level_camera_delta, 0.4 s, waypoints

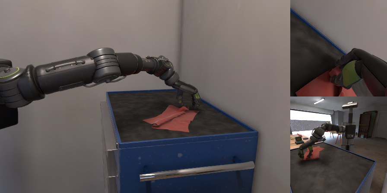R 188 294 1006, 12 99 0, 99 -12 3, 29, tips 17 27 114, 25 71 114, 6 73 114, -11 73 111, -28 74 99. Camera 428, 0 25 97, 100 0 0

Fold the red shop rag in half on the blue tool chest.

R501505502500500511500t500500500i500502500m500500500r500500500l500500500
